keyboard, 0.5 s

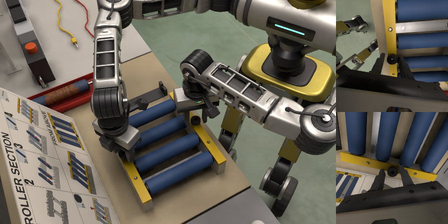R -157 751 444, 0 100 0, 82 0 -57, 39. L 39 751 545, 0 100 0, -98 0 -19, 39. Camera 842, -4 79 61, 100 5 0

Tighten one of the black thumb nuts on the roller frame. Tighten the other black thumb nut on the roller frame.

R> q1 x19 L> r1 q1 x19
